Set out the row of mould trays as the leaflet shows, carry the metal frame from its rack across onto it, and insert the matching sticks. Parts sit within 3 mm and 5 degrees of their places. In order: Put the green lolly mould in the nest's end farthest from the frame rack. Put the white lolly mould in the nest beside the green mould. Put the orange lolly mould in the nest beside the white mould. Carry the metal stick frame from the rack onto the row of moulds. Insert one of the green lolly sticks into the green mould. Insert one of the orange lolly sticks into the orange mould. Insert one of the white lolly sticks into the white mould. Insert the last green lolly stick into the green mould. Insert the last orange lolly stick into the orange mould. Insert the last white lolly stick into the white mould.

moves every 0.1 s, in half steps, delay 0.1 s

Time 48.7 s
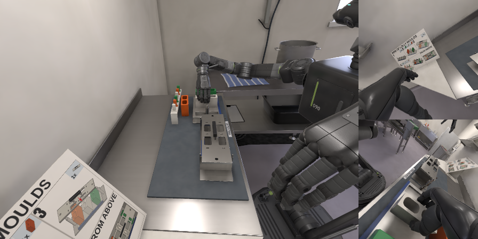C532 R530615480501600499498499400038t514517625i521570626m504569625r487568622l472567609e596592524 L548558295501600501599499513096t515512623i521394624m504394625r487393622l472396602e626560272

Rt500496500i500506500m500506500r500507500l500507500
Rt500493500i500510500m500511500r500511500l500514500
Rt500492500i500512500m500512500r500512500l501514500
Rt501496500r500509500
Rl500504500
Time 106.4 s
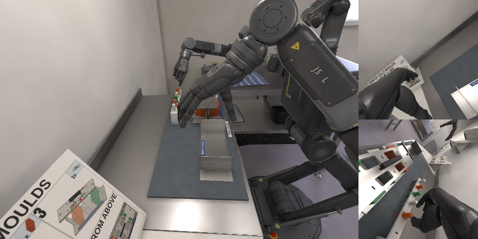C532 R491599502467594501493498400014t515526624i515568626m506544574r490541566l479539560e579569541 L514558342501600501600499494096t515512623i521394624m504394625r487393622l472396602e587560305

R485546501
R501540502
R503532501
R503518501e501502502
hold
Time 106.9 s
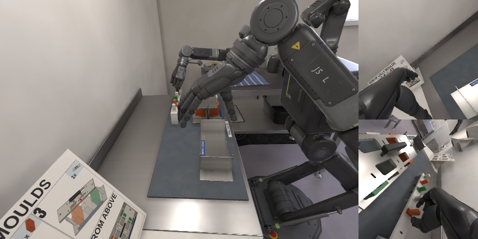C532 R489608502466594501493499400014t515526624i515568626m506544574r490541566l479539560e578573541 L515558342501600501600499494096t515512623i521394624m504394625r487393622l472396602e587560305

hold
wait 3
Rt500505500i500493500
hold
Rt500505500i501492500
Rt500505500i501492500
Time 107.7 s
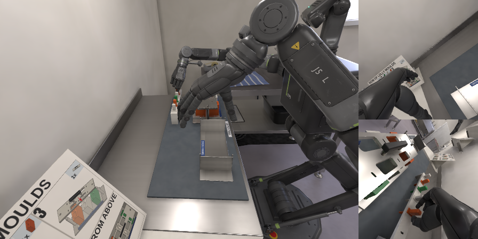C532 R489608502466594501493499400009t515529625i515563626m506544574r490541566l479539560e578572541 L515558342501600501600499494096t515512623i521394624m504394625r487393622l472396602e587560305

Rt500505500i501493500
Rt500505500i501492499
Rt500503499i501494498
R503500501t501507497i502491496m500500498r500500498l500500498
R503494501t501508497m501500497r500500497
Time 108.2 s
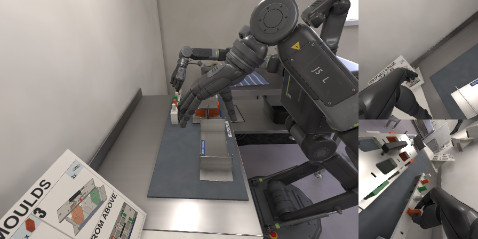C532 R489608502466594501493499400002t515533625i516556627m506544574r490541566l479539560e578572541 L515558342501600501600499494096t515512623i521394624m504394625r487393622l472396602e587560305

R501482502t501510497i501491497l501500497
R501466502t501509498i501491498m500500497r500500497
R503452501m500500497r500500497l501500498
R503432501m500500497l500500498
R504410499m500500497r500500497l500500498
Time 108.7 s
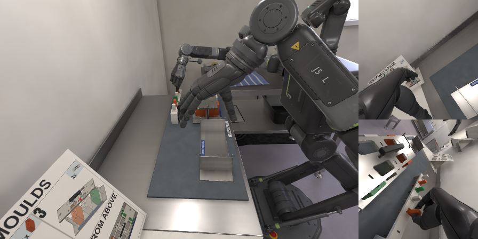C532 R489602502466594501493499400001t515533625i516556626m506544569r490540562l479539556e578569540 L515558342501600501600499494096t515512623i521394624m504394625r487393622l472396602e587560305

R511398490
R528400476m500500497r500501498l500501498e509450497
R549416458
R569434441
R582460429m500501499r500501499l500501499
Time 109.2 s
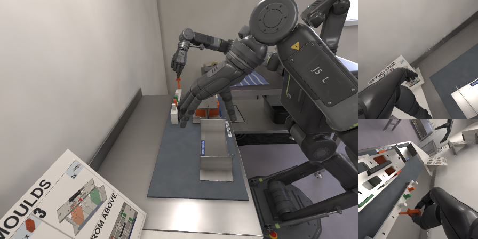C532 R493582498466594501493499400001t515533625i516555626m506544566r490541559l479540553e579560539 L514558342501600501600499494096t515512623i521394624m504394625r487393622l472396602e587560304

R589478424498500501500
R589492420e535494529
R589500418
R587502419497498499500
R587502419
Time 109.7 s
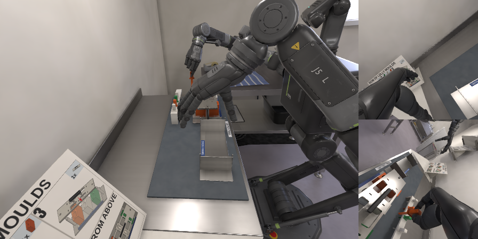C532 R513577480465594501492499400002t515533625i516555626m506545565r490542558l478541552e587558546 L515558342501600501600499494096t515512623i521394624m504394625r487393622l472396602e587560305

R586504421
R582510424e510488505
R570518437497500499500e507488502
R551528456
R532534475
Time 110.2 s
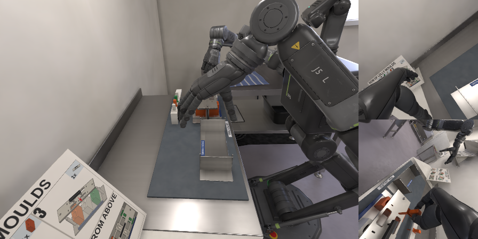C532 R532579462465594500493498400002t515533625i516555626m506545565r490542558l478541552e589556548 L515558342501600501600499494096t515512623i521394624m504394625r487393622l472396602e587560305

R516532491498498501500
R506524498
R503512501
hold
hold
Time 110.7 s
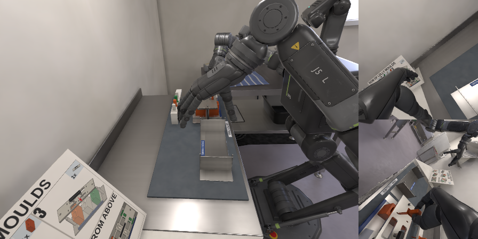C532 R536586459466594499494497400002t515533625i516555626m506545565r490542558l478541552e590558548 L515558342501600501600499494096t515512623i521394624m504394625r487393622l472396602e587560305

hold
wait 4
R501498504498502501500
R501498502496506499500
R501500502496506499500
R501504502
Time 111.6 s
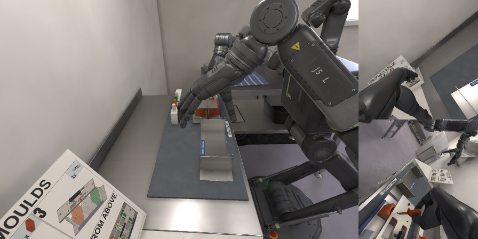C532 R536586459466594498491495400002t515533625i516555626m506545565r490542558l478541552e590558549 L515558342501600501600499494096t515512623i521394624m504394625r487393622l472396602e587560305

R501506502500502500500
R501508502t502509498r500501499
R503508501
R503510501
R503510501
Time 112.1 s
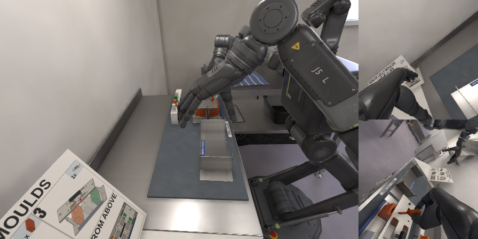C532 R535588459466594498490495401002t516533625i516556626m506545565r490543557l478541552e590559549 L515558342501600501600499494096t515512623i521394624m504394625r487393622l472396602e587560305

R503508501
R503506501
hold
hold
hold
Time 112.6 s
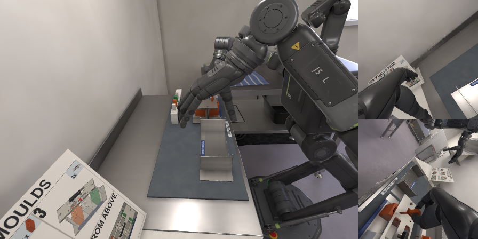C532 R535590459466594498490495401002t516533625i516556626m506545565r490543557l478541552e590560549 L515558342501600501600499494096t515512623i521394624m504394625r487393622l472396602e587560305

R503506501
R503514501
R504530501
R504538501503500501500
R504540499
R502532499503498501500
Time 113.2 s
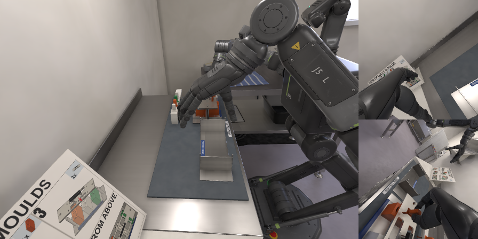C532 R536595459466594499490495401002t516533625i516556626m506545565r490543557l478541552e590562550 L515558342501600501600499494096t515512623i521394624m504394625r487393622l472396602e587560305

R502524499e501504502
R503518501
R503508501
R503504501
hold
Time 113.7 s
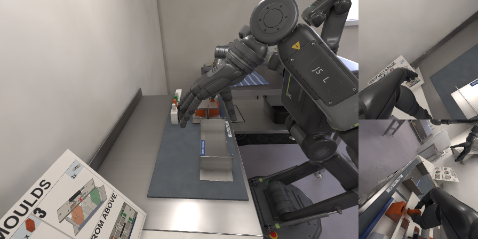C532 R536601459466594500491496400002t516533625i516556626m506545565r490543557l478541552e590564550 L515558342501600501600499494096t515512623i521394624m504394625r487393622l472396602e587560305

hold
Rt501504499i501495499
Rt500499500i500499500
Ri500501500
Rt500498500i500501500
Rt500498500i500502500
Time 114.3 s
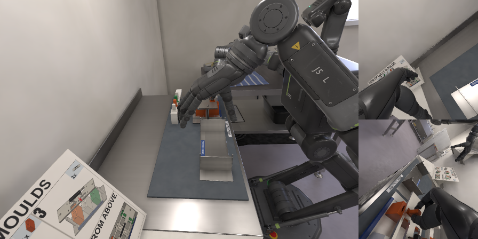C532 R536601458466594500491496400004t516532625i516556627m506545565r490543557l478541552e590564550 L515558342501600501600499494096t515512623i521394624m504394625r487393622l472396602e587560305

Rt500497500i499503500
Rt500493500i499510499m500499503r500499502l500499502
Ri499511499m500499505l501498503
Rt499497499i499507499m500501504r500497504l500499502
Rt500501499m500500505r500499506l501498503
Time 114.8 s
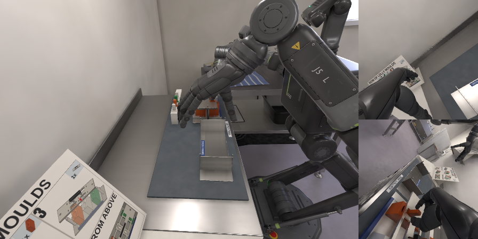C532 R536601458466594500491496400014t515525625i516565626m506544567r490542559l478540554e590564550 L515558342501600501600499494096t515512623i521394624m504394625r487393622l472396602e587560305

Rm500499504
Rt500501500m500499504l501499503
R503492501r500500502
R503478501
R497456505l500500501
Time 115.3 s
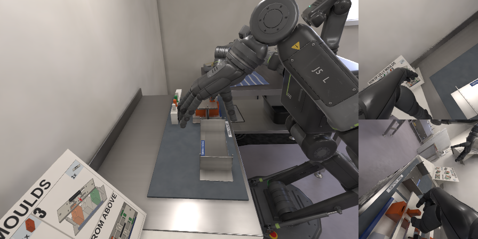C532 R536601458466594500491496400014t515526624i515568626m507544573r490541565l479538558e590564550 L515558342501600501600499494096t515512623i521394624m504394625r487393622l472396602e587560305

R489436510
R468438523l500501501
R440460543502500499500
R414488560502498499500e484506490
R399508569502498499500e479512486
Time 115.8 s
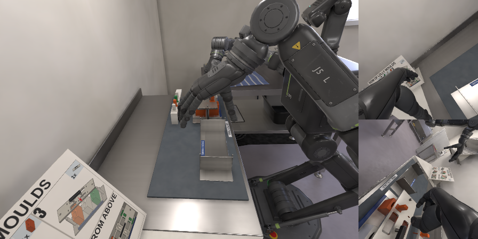C532 R530589462465594500491497400014t515526624i515568626m507544574r490540566l479539559e589561549 L515558342501600501600499494096t515512623i521394624m504394625r487393622l472396602e587560305

R395516572e473514482
R397520572503498501500e470516478
R400518573e463516472
R399518571e459514465
R404522565503500501500
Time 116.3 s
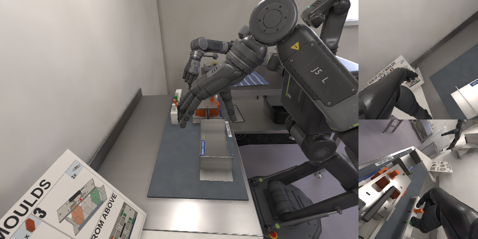C532 R505593479466594501493498400014t515526624i515568626m507544574r490540566l479539559e583564544 L514558342501600501600499494096t515512623i521394624m504394625r487393622l472396602e587560305

R418536557
R443544538
R473548520
R494542506
R503538503
